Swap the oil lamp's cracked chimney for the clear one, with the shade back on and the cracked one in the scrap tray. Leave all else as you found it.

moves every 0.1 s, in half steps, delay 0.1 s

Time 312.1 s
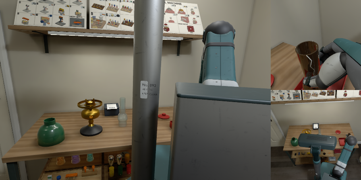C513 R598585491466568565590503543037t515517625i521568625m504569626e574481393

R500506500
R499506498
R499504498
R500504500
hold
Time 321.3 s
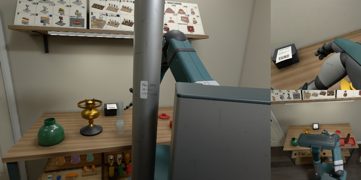C513 R495585499432564535545500589086t516496624i522597625m504597625e538487400

R529486478500504500500
R519488475
R510490472
R499490471500498500500
R490494469
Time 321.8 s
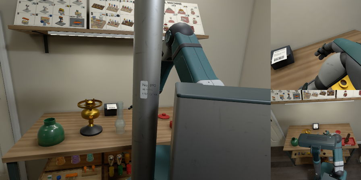C513 R502582492433564537548500588086t516496624i522597625m504597625e541481394

R485498467500496500500
R482500464500494500500
R480498462500494500500
R482498464498494501500
R483498466498494501500
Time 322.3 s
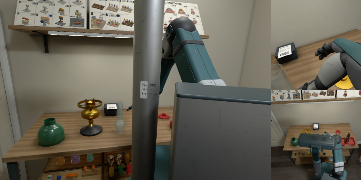C513 R498581484431564535545499589086t516496624i522597625m504597625e540479390

R483496467500494500500
R487500473
R489500478500496500500
R491502484
R494500489
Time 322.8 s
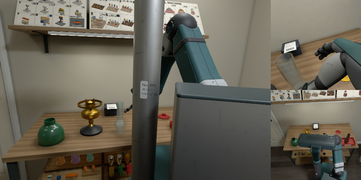C513 R495581476430564532541500591086t516496624i522597625m504597625e540476386

hold
hold
hold
R496500501t500506500i499493500m500495500
R494502502500498500500
R490504503i500493500m500495500
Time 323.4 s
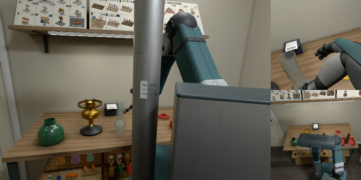C513 R494581475430564531540500592080t516499624i521594625m504595625e539477386

R489506504500498500500t499505500i500495500m500495500
R485510505500498500500t499504500m500495500
R479512507500496500500t500504500i500497500m500499500
R475514508t500508500i500494500m500498500
R475514508500496500500t500501500i500500501
